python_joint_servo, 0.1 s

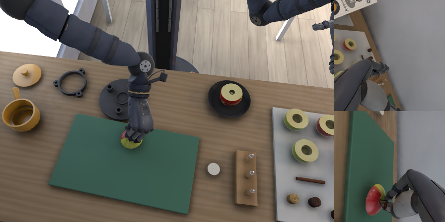R joints 92 23 -125 102 27 -70 64, 589 -133 64, 32 -55 -78, 86 50 0, 0, tips 15 36 125, 17 50 125, 6 44 71, -10 40 63, -22 39 57. L joints 8 22 45 126 69 -83 81, 477 371 322, 58 -82 -1, -75 -53 39, 96, tips 15 12 123, 21 -106 124, 4 -106 125, -13 -107 122, -28 -104 102. Torso joints 759. Camera 868 -56 797, -44 5 -90, 5 100 3
right.servo_j([1.600, 0.404, -2.173, 1.782, 0.476, -1.223, 1.115])
right.gripper.move(0.000)
right.move_thumb(0.015, 0.036, 0.125)
right.move_index(0.017, 0.050, 0.125)
right.move_middle(0.006, 0.044, 0.071)
right.move_ring(-0.010, 0.040, 0.063)
right.move_little(-0.022, 0.039, 0.057)
left.servo_j([0.143, 0.381, 0.779, 2.194, 1.206, -1.447, 1.416])
left.gripper.move(0.096)
left.move_thumb(0.015, 0.012, 0.123)
left.move_index(0.021, -0.106, 0.124)
left.move_middle(0.004, -0.106, 0.125)
left.move_ring(-0.013, -0.107, 0.122)
left.move_little(-0.028, -0.104, 0.102)
torso.move(0.759)

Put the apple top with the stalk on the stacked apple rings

right.servo_j([1.593, 0.402, -2.174, 1.776, 0.471, -1.222, 1.117])
right.move_thumb(0.016, 0.042, 0.123)
right.move_little(-0.021, 0.039, 0.057)
